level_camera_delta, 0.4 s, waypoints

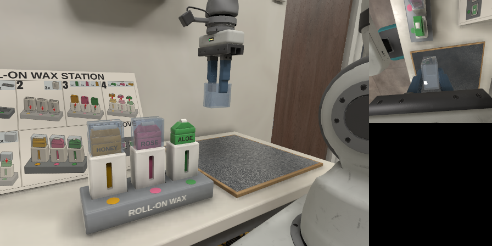R 80 25 537, 1 100 1, -49 0 87, 32. Camera 261, 1 21 98, 100 -3 0

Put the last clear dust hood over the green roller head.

R423508430500501501494
